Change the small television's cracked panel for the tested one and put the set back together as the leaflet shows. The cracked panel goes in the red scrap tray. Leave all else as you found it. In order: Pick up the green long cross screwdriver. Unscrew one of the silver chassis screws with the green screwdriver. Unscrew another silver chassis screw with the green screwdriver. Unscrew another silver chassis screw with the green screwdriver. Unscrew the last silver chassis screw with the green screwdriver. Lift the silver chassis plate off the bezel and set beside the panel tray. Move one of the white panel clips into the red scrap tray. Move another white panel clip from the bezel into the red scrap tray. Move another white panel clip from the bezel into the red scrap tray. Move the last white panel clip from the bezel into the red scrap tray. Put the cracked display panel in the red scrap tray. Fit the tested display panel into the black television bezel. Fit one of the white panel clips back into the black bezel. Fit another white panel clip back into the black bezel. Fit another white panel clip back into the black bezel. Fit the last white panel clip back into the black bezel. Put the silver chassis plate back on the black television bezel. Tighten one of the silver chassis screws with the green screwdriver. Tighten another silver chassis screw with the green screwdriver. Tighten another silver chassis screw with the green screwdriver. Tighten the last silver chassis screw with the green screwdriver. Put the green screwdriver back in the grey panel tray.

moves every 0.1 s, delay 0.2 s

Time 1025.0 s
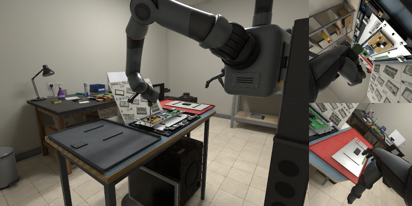C512 R624543594499600500417499556096t517474616i531621614m506622615r480622611e692459516 L488544497477528593410459490000t523464594i525456567m506461565r487464558e492449400

L492499497500482500500
L494500497500483500500
L495501496500484500500e496531471
L496500496500486500500e497533472
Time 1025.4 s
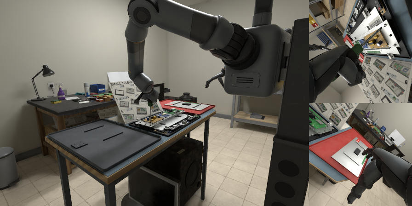C512 R624543594499600500417499556096t517474616i531621614m506622615r480622611e692459516 L483544496451528582416459465000t523464594i525456567m506461565r487464558e491454390

L497499496501490500500e499526479
L496498497501491500500e500513489
L497499498501491500500e500502500
L496500497501489501500
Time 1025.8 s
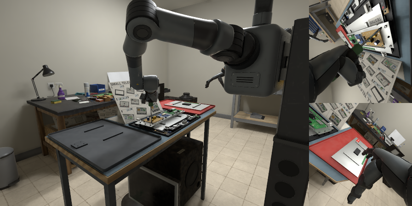C512 R624543594499600500417499556096t517474616i531621614m506622615r480622611e692458516 L481544494435529570425459448000t523464594i525456567m506461565r487464558e490466379

L495500496501485501500
L493501494500482501500e498498509
L493501492500481500500e498505507
L494501491500481500500m500498499r500498502e497507508
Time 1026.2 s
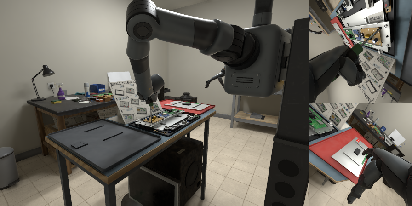C512 R624543594499600500417499556096t517474616i531621614m506622615r480622611e692459516 L479544492424529558435459436000t523464594i525456567m506461565r487464558e490465381

L496499492500481500500m500496499r500496504e497508510
L498500495500485500500r500496503e497506509
L499500498500492500500r500496503
Lm500498496r500498501
